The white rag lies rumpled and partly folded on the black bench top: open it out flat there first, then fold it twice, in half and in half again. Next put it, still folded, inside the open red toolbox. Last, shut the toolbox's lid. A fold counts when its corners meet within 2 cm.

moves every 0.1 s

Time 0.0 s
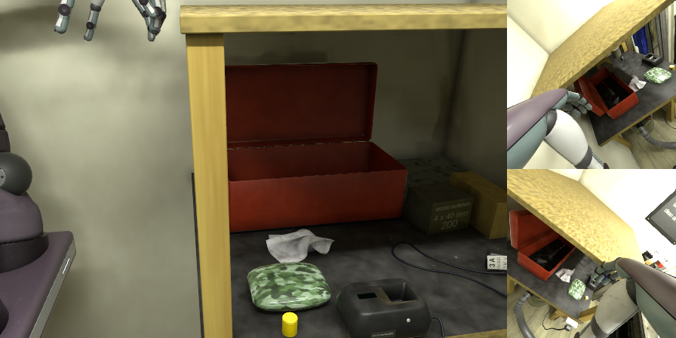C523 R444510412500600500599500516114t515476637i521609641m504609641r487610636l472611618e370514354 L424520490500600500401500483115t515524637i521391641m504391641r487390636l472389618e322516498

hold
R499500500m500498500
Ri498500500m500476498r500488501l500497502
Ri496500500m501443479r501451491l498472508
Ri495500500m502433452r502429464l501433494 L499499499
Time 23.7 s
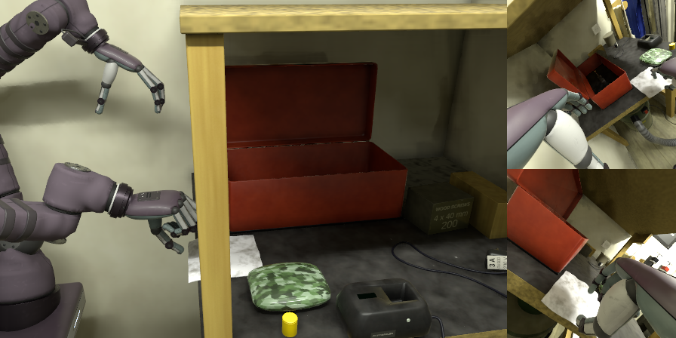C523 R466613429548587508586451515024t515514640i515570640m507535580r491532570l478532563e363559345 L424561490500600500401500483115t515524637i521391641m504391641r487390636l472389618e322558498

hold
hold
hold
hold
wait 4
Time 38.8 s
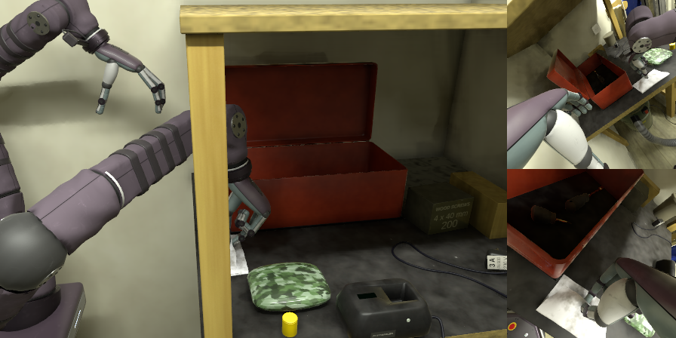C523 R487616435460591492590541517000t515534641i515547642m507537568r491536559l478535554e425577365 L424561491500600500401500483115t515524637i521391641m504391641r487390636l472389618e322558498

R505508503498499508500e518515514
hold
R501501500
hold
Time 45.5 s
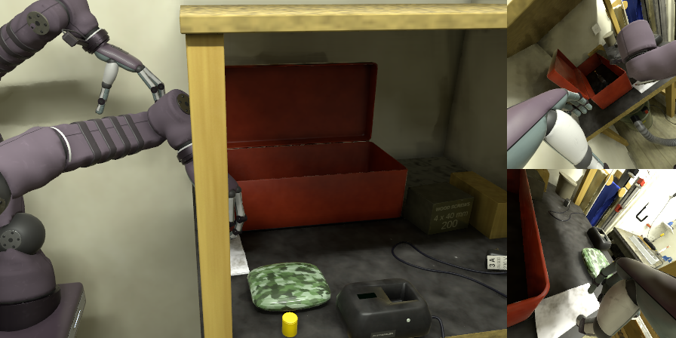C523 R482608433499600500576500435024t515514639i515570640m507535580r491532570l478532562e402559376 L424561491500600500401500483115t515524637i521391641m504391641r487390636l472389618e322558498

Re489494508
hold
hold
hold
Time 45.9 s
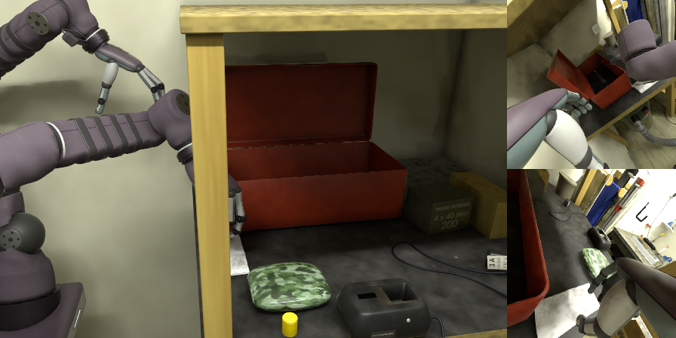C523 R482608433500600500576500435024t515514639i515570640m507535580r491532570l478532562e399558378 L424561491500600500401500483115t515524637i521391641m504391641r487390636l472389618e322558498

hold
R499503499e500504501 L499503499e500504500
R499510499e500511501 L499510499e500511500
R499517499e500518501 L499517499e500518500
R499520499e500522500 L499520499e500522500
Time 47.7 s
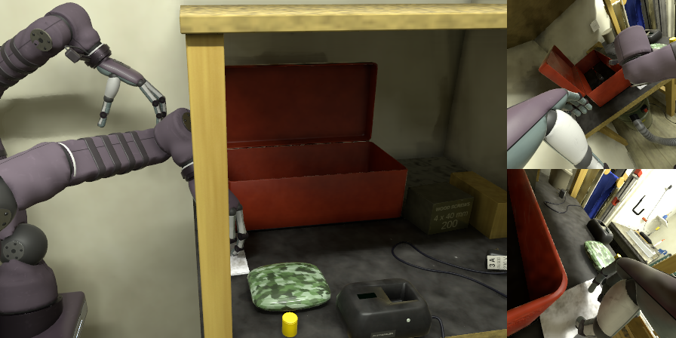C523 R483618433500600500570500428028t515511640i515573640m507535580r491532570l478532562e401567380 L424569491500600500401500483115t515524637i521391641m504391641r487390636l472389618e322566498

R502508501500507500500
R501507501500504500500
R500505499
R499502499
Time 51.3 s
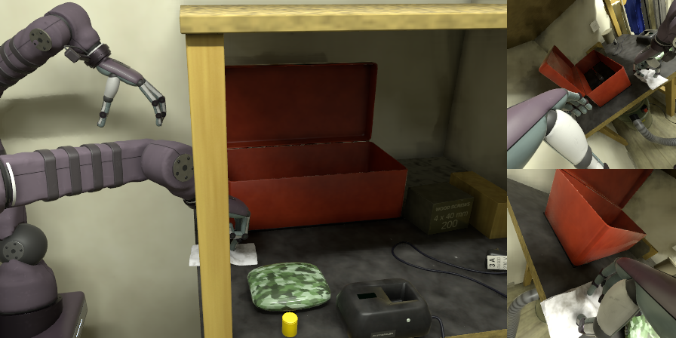C523 R482620433501600500577499564021t515515639i516565639m507535573r491533563l478533557e388564361 L424569490500600500401500483115t515524637i521391641m504391641r487390636l472389618e322566498

Rm500500501r500501501l500500501
Rt500501501m500500503r500500502
R499498500t500500501m500500503r500499503l500499502
R499496499m500500503r500499503l500499502
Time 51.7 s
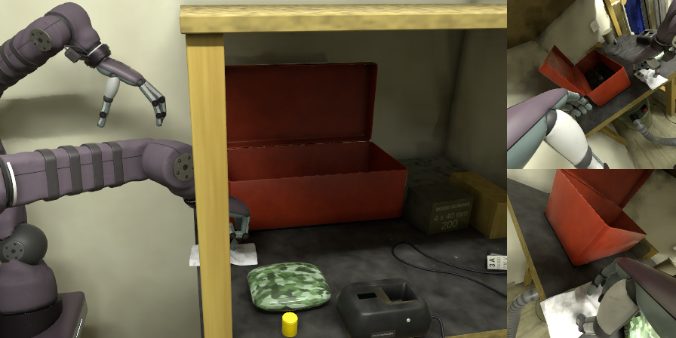C523 R482620433500600500577500564021t515515640i516566640m507535575r491533565l478533558e388564361 L424569490500600500401500483115t515524637i521391641m504391641r487390636l472389618e322566498

R498493499501501499500
R496488499501502497500m500500502r500500502l500500502
R492486498502505495500t499496500i499507501m500500504r500499504l500500503
R488486498503508493500
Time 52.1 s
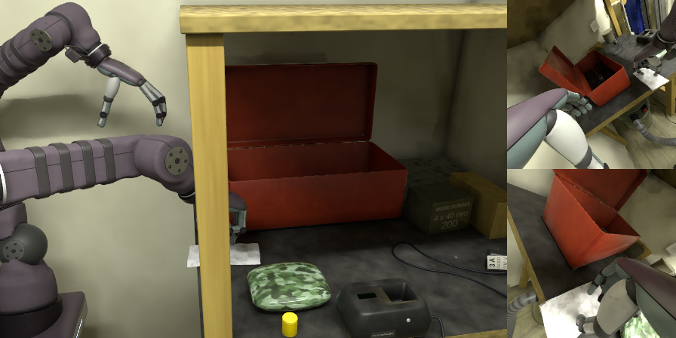C523 R481616432504600502579496561024t515513640i515569640m507535579r491532569l478532562e385564361 L424569490500600500401500483115t515524637i521391641m504391641r487390636l472389618e322566498

R485490497505512490500t500497500
R483493497506514488500i500502500
R481496497506515487500
R480498497506516487500
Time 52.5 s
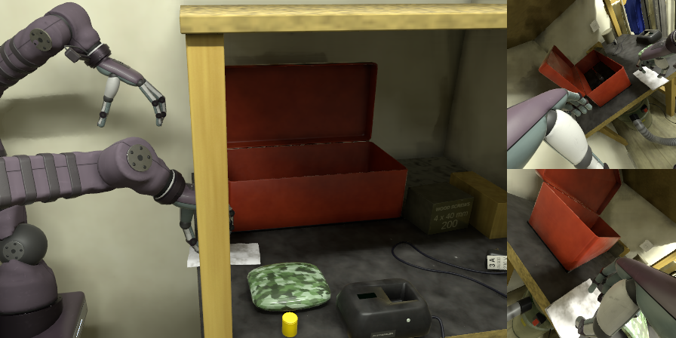C523 R476614431520598506587480545028t515511640i515573640m507535580r491532571l478532562e373563356 L424569490500600500401500483115t515524637i521391641m504391641r487390636l472389618e322566498

R479499497506516486500
R479499498507516486500
R480499499507515487500
R483499499506514489500
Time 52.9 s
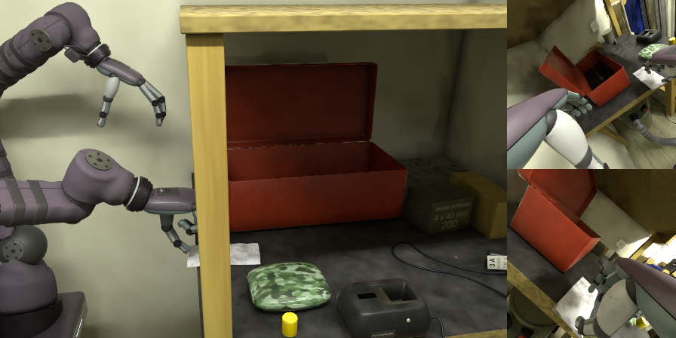C523 R470613431535593508589464528028t515511640i515573640m507535580r491532571l478532562e360564353 L424569490500600500401500483115t515524637i521391641m504391641r487390636l472389618e322566498

R487499499505511491500
R491499499503508493500
R494499500502505496500
hold
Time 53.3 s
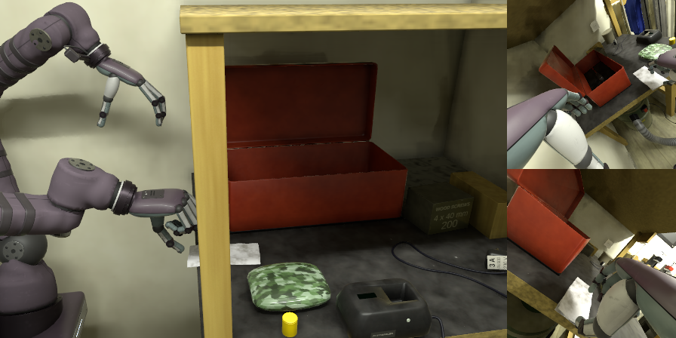C523 R467613430545589508588454515028t515511640i515573640m507535580r491532571l478532562e354564353 L424569490500600500401500483115t515524637i521391641m504391641r487390636l472389618e322566498

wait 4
R500500499
R501501499
hold
hold
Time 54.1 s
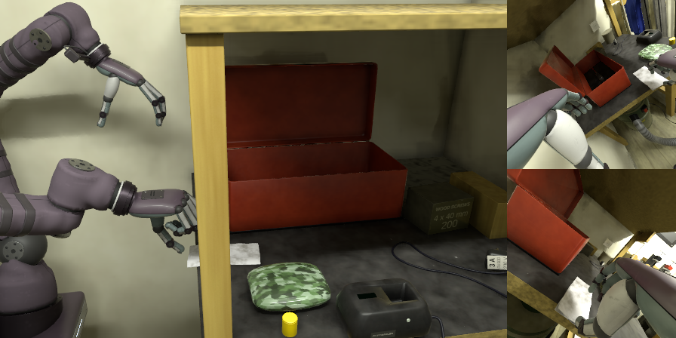C523 R467613430545589508588454515028t515511640i515573640m507535580r491532571l478532562e354564353 L424569490500600500401500483115t515524637i521391641m504391641r487390636l472389618e322566498

hold
R499502502500502500500
R499504503500504500500
R498509505500506500500
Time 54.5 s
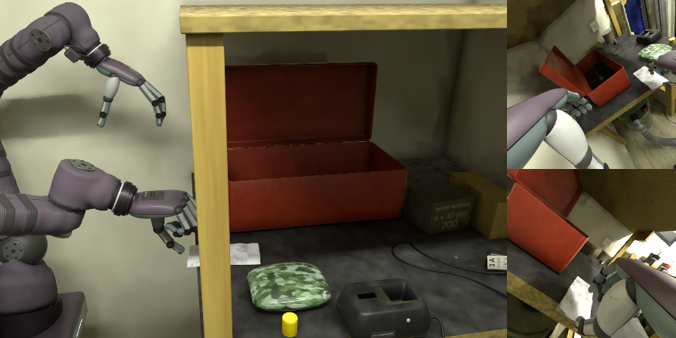C523 R467614431545589507588454512028t515511640i515573640m507535580r491532571l478532562e356564354 L424569490500600500401500483115t515524637i521391641m504391641r487390636l472389618e322566498

R499514506500506500500
R500518506500506500500
R502518505500505500500
R505516503
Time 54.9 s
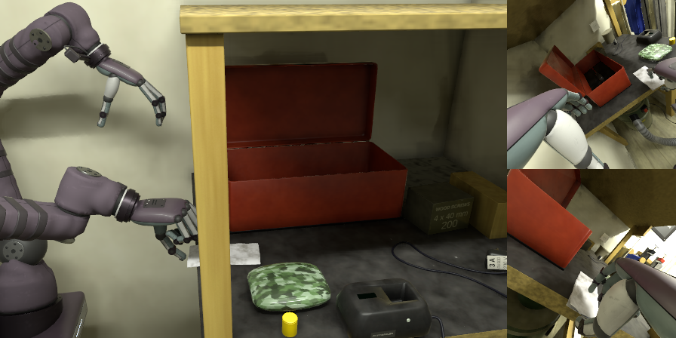C523 R467620433545589503589454506028t515511640i515573640m507535580r491532571l478532562e361563355 L424569490500600500401500483115t515524637i521391641m504391641r487390636l472389618e322566498

R507513501
R509507500500501500500
R509504500
R507501500
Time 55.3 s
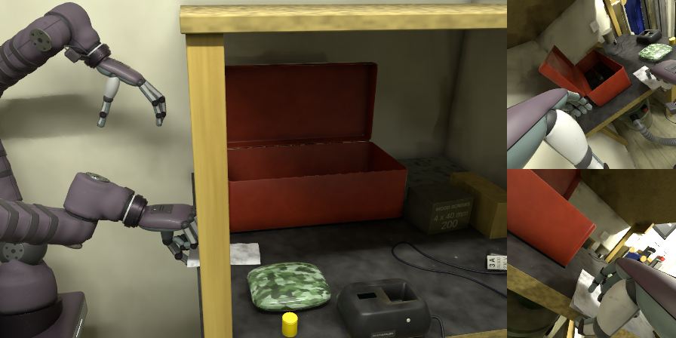C523 R470623433545589503589455505028t515511640i515573640m507535580r491532571l478532562e366563356 L424569490500600500401500483115t515524637i521391641m504391641r487390636l472389618e322566498

R505500500
hold
hold
hold
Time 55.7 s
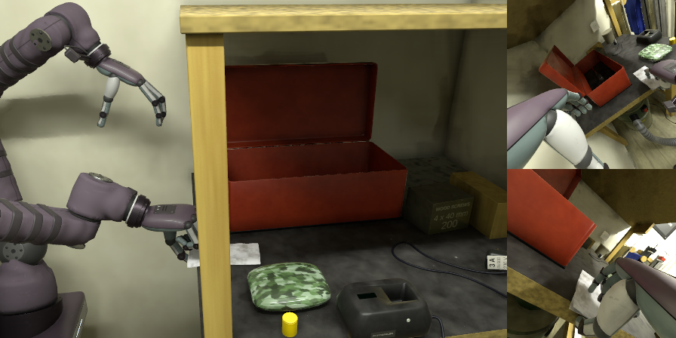C523 R471623433545589503589455505028t515511640i515573640m507535580r491532571l478532562e368563356 L424569490500600500401500483115t515524637i521391641m504391641r487390636l472389618e322566498

R499496499t500506500i500494500
R498492499t500512500i500488500
R497490499t500512500i500488500
R497490500t500498499i500488500
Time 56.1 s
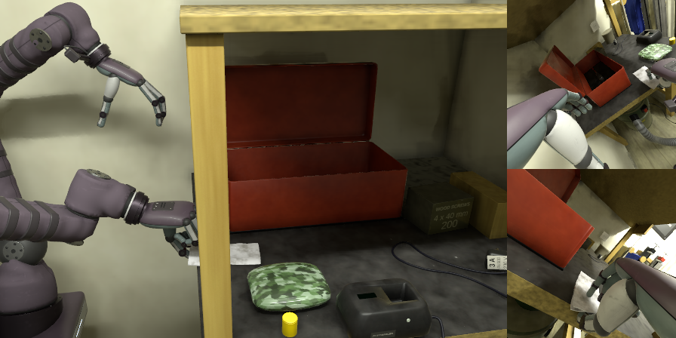C523 R471621433545589503589455505016t515518640i515562641m507535580r491532571l478532562e366563356 L424569490500600500401500483115t515524637i521391641m504391641r487390636l472389618e322566498

R498489500t500502499i500497499r500500499
R498489500t501508498i501494498m500500498r500501497l500500498
R497491499t501511499i501495498m500500496r500500496l500500497
R496494499t501509499i501494498r500500496
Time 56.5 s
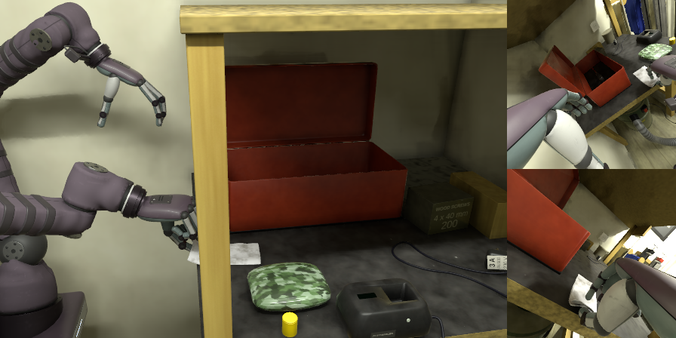C523 R470618433545589503589454505004t516526639i516554639m507535577r491532567l478532560e365563356 L424569490500600500401500483115t515524637i521391641m504391641r487390636l472389618e322566498

R496497499t499502501i499499502m500500502r500500502l500500502
R496499500t499501501
R497500500t499502501i499500502
R497501500t500501500i500499500
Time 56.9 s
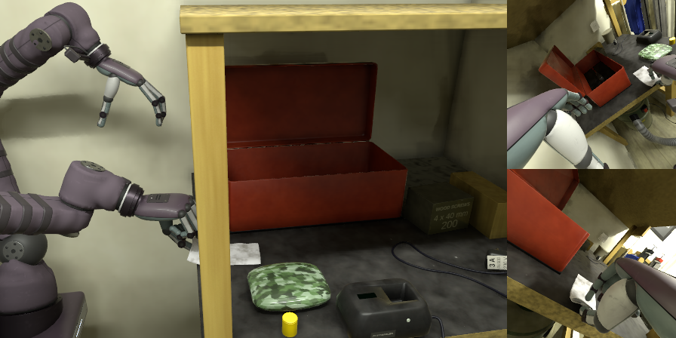C523 R469617433545589503589454505002t515528639i515554641m507535580r491532570l478532563e363563355 L424569490500600500401500483115t515524637i521391641m504391641r487390636l472389618e322566498

R497501499t500506498i501492497m500500499r500500499l500500499
R496501499t500501500i500499500m499500500r500500501l500499500
R496501499t500505499i500495498m500500499r500500499l500500499
R497501500t501508498i501493497m500500496r500501497l500500497
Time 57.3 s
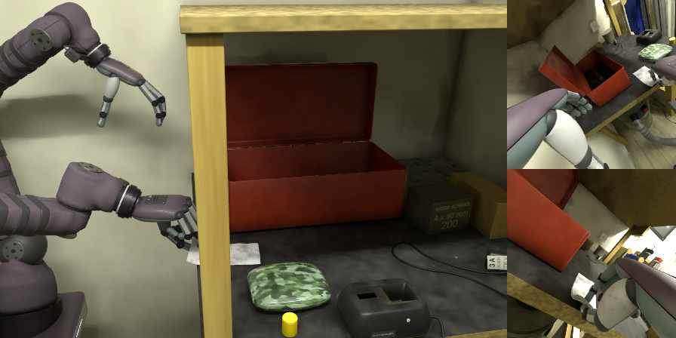C523 R468618433545589503589454505000t515532639i515549639m507535579r491532569l478532562e362563355 L424569490500600500401500483115t515524637i521391641m504391641r487390636l472389618e322566498

R498501500t501511497i502489495r500500496
Rt500507498i501493497m500500496r500500496l500501497
Rt500505499i500495498m500500496r500501496l500501497
Rt500503500i500497499m500500496r500501497l500501497
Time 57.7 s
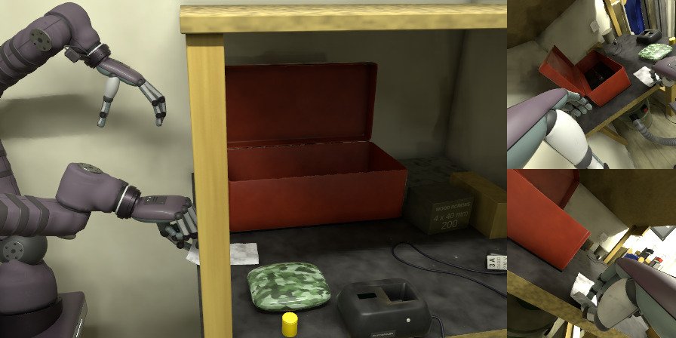C523 R467618433545589503589454505000t515534638i515548639m507535573r491533564l478533558e362563355 L424569490500600500401500483115t515524637i521391641m504391641r487390636l472389618e322566498

Rt500502500i500498500m500500496r500501497l500501497
Rt500501500i500499500m500501497r500501497
Rt500503499i500496499r500501498
Rt501504499i501495498l500501499
Rt500505499m500500499r500501499
Rm500500498l500501499
hold
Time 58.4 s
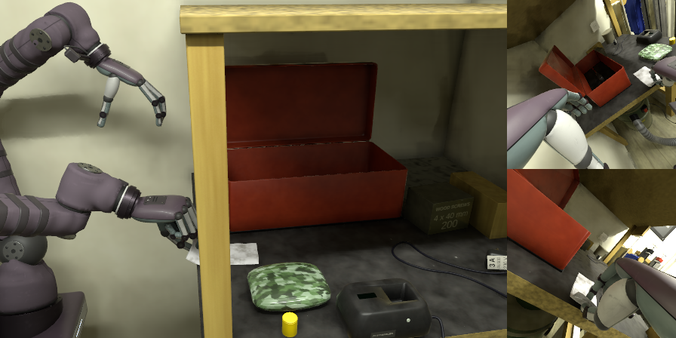C523 R467618433545589503589454505000t515534639i516548640m507536569r491535560l478535554e362563355 L424569490500600500401500483115t515524637i521391641m504391641r487390636l472389618e322566498

Rl500500499
hold
hold
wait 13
R501497500500500502500
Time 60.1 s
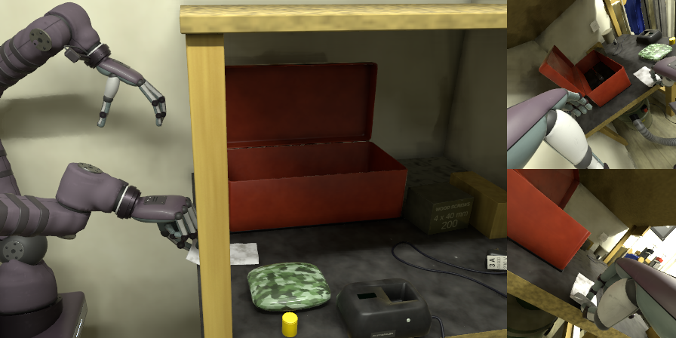C523 R467618433545589503589454505000t515534639i516548640m507536568r491535560l478535554e362563355 L424569490500600500401500483115t515524637i521391641m504391641r487390636l472389618e322566498

R503494500499500504500
R506490500499500508500
R510488500499500512500
R514485500499500516500
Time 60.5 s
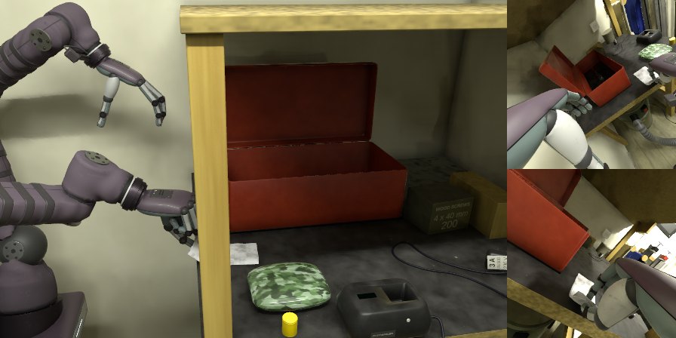C523 R469615433537593502593462505000t515534639i516548640m507536568r491535560l478535554e366563356 L424569490500600500401500483115t515524637i521391641m504391641r487390636l472389618e322566498

R517484501499501519500
R519486501499500520500
R521489501499500521500
R523492501499500521500
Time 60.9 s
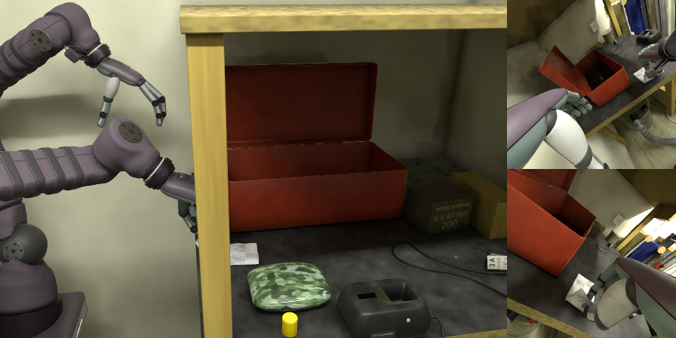C523 R475611433514599501599486505000t515534639i516548640m507536568r491535560l478535554e379563359 L424569490500600500401500483115t515524637i521391641m504391641r487390636l472389618e322566498

R524494501499500520500
R525497501499500520500
R526500501498500520500
R526504501498500520500
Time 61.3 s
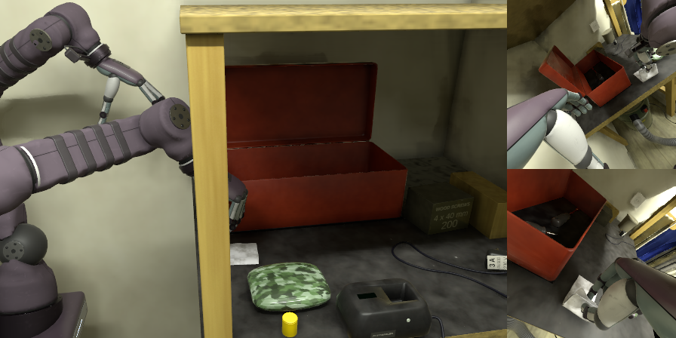C523 R483609434488599499599512505000t515534639i516548640m507536568r491535560l478535554e397566366 L424569490500600500401500483115t515524637i521391641m504391641r487390636l472389618e322566498

R526508501499500519500
R526511500499500518500
R525514500499500517500
R521515501499500514500
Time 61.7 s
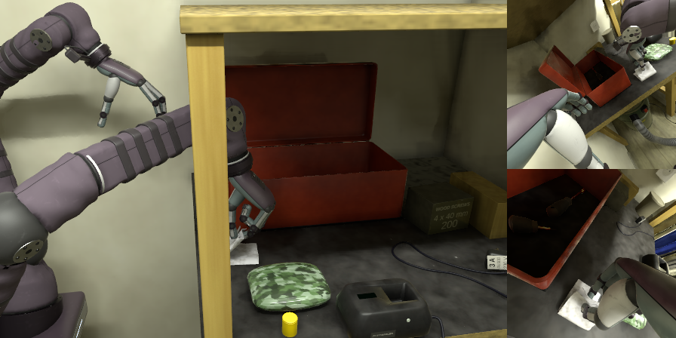C523 R491613434465594497593535505000t515534639i516548639m507536568r491535560l478535554e415575376 L424569490500600500401500483115t515524637i521391641m504391641r487390636l472389618e322566498

R516514501500500511500
R511511500500500508500
R507507499500500505500
R504504500
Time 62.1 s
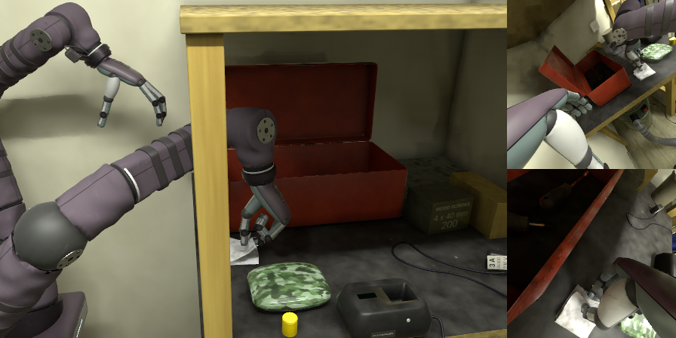C523 R496617434454589497589546505000t515534639i516548639m507536568r491535560l478535554e424581382 L424569491500600500401500483115t515524637i521391641m504391641r487390636l472389618e322566498

R501501500500500501500
hold
hold
hold
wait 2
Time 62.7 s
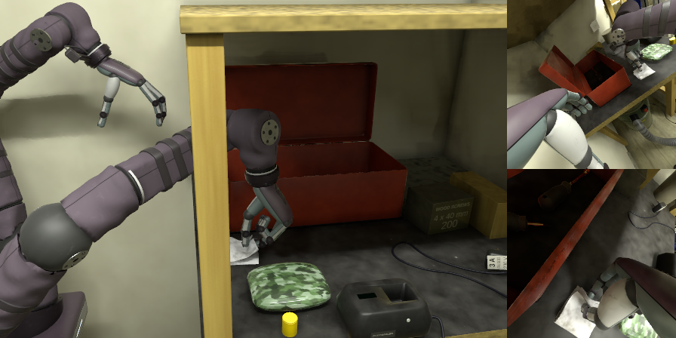C523 R496618435453588497588547505000t515534639i516548639m507536568r491535560l478535554e425582383 L424569491500600500401500483115t515524637i521391641m504391641r487390636l472389618e322566498

R499498499
hold
hold
hold
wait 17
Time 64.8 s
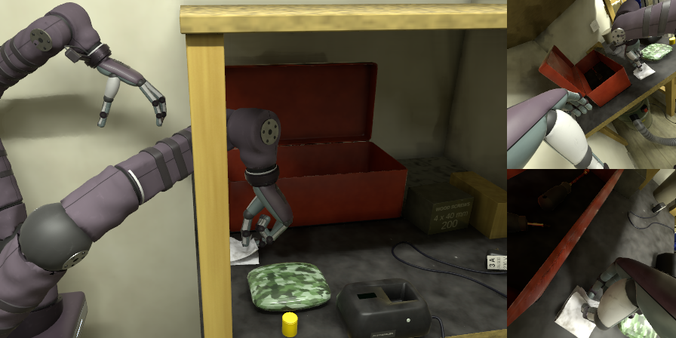C523 R496618435453588497588547505000t515534639i516548639m507536568r491535560l478535554e425582383 L424569491500600500401500483115t515524637i521391641m504391641r487390636l472389618e322566498

hold
hold
hold
hold
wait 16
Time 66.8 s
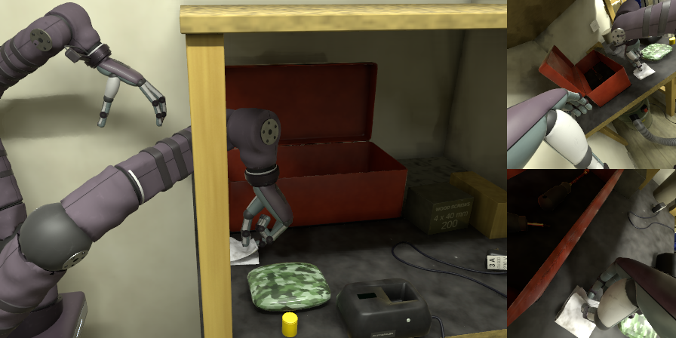C523 R496618435453588497588547505000t515534639i516548639m507536568r491535560l478535554e425582383 L424569491500600500401500483115t515524637i521391641m504391641r487390636l472389618e322566498

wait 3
Rt501501500i500500499m500500502r500499503l500499503
Rt500496500i499506501m499499509r500497507l500498506
Rt500493500i499509501m499499507r500497509l500499507
Rt500493500i499508501l500499506
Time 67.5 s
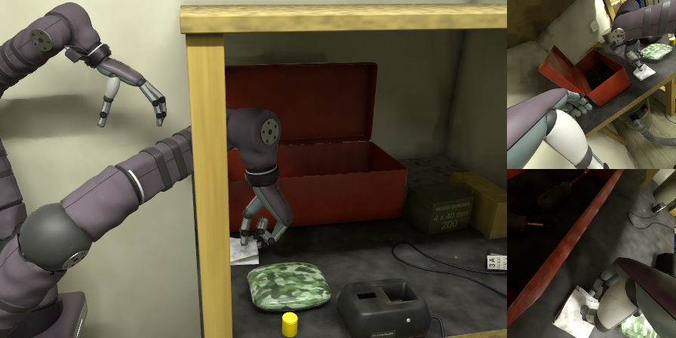C523 R496618435453588497588547505002t515529639i515555640m506535575r491532568l478533560e425582383 L424569491500600500401500483115t515524637i521391641m504391641r487390636l472389618e322566498

Rm500500503r500500504l500499504
Ri500501500
Rm500500503r500500501
Rm500500503
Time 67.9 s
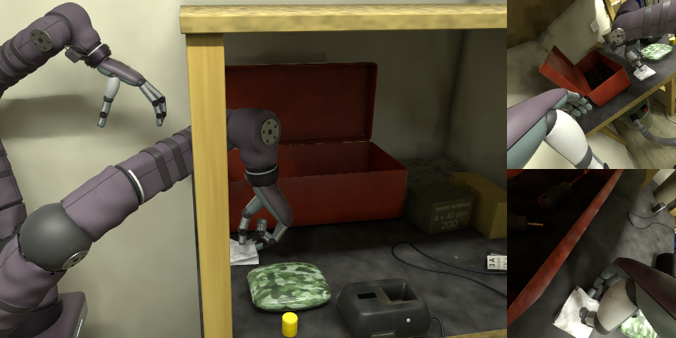C523 R496618435453588497588547505006t515526639i515558640m507535578r491532570l478532563e425582383 L424569491500600500401500483115t515524637i521391641m504391641r487390636l472389618e322566498

hold
hold
R500499499t500491500i500509500
R502498500t500487500i500512500
R505497500500500499500i500511500
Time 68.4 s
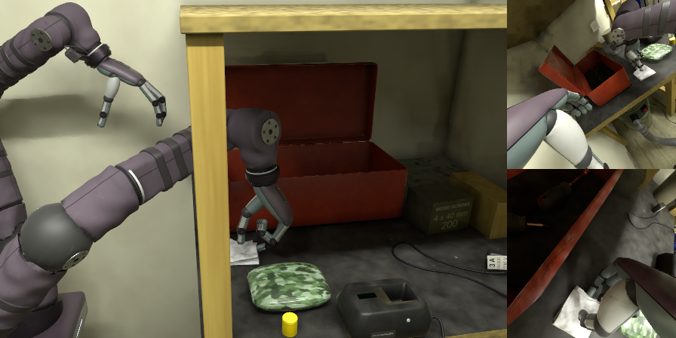C523 R497617434453588497588547505016t515519639i515565640m507535580r491532570l478532563e425582384 L424569490500600500401500483115t515524637i521391641m504391641r487390636l472389618e322566498

R507494500500501497500
R507490500500502495500
R506486500500504492500
R503483499500506489500
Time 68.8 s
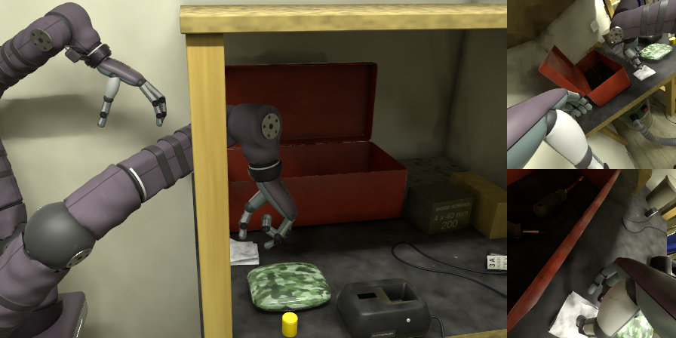C523 R500615435458591498591542503025t515513639i515570640m507535580r491532570l478532563e425582385 L424569491500600500401500483115t515524637i521391641m504391641r487390636l472389618e322566498

R500481498500508486500e483485485
R495482498499511485500
R492485498499513485500
R490489498498515487500
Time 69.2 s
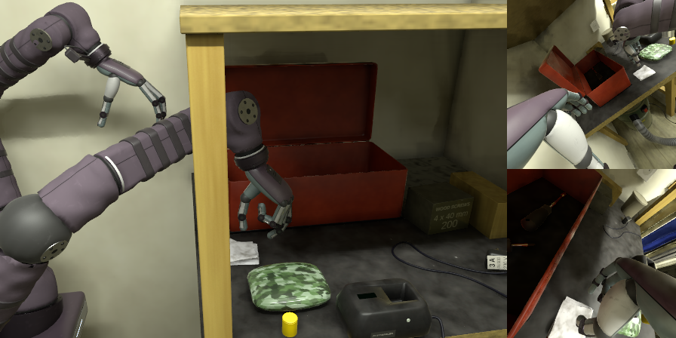C523 R500609435474597502596526491025t515513639i515570640m507535580r491532570l478532563e418576380 L424569490500600500401500483115t515524637i521391641m504391641r487390636l472389618e322566498

R489492497498517490500
R487495498497518492500
R487498497497519493500
R486499497497519494500
